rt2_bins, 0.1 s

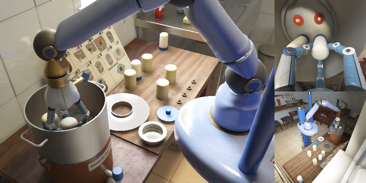R 371 417 264, 0 2 -100, -93 38 1, 44, tips 0 -31 146, 27 15 146, -25 14 146. Base. Camera -144 671 805, 54 -57 -62, -73 -68 -1

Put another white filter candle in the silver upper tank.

0 127 127 127 128 128 128 202 128 128 128 128 128 128 128 128 128 128 128 128
